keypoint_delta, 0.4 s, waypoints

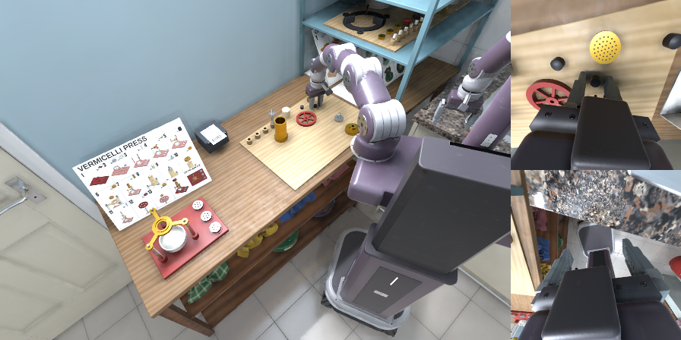R 638 768 742, 0 100 0, 90 0 -43, 94. L 200 924 1093, 0 100 0, 95 0 32, 36. Base. Camera 948, -9 79 60, 99 12 0

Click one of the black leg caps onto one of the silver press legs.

R500500500 L500500500473500492526500510 B500500500
